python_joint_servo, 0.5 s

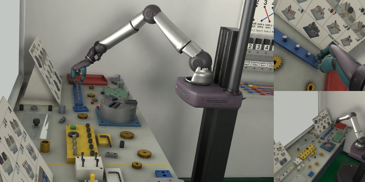R joints 39 56 4 73 42 27 -71, 630 -317 39, 0 0 -100, 100 0 0, 9, tips 16 35 125, 24 58 126, 6 60 126, -10 40 63, -21 39 56. Torso joints 705. Base. Camera 830 1627 631, -26 -92 -30, -97 23 11
arm.servo_j([0.673, 0.977, 0.074, 1.271, 0.741, 0.471, -1.246])
arm.gripper.move(0.009)
arm.move_thumb(0.016, 0.035, 0.125)
arm.move_index(0.024, 0.058, 0.126)
arm.move_middle(0.006, 0.060, 0.126)
arm.move_ring(-0.010, 0.040, 0.063)
arm.move_little(-0.021, 0.039, 0.056)
torso.move(0.705)
base.move(0.000, 0.000, 0.000)

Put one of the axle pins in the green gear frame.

arm.servo_j([0.670, 0.985, 0.070, 1.259, 0.739, 0.475, -1.241])
arm.gripper.move(0.015)
arm.move_thumb(0.015, 0.032, 0.125)
arm.move_index(0.023, 0.062, 0.126)
arm.move_middle(0.006, 0.062, 0.126)
arm.move_ring(-0.010, 0.040, 0.066)
arm.move_little(-0.021, 0.039, 0.060)
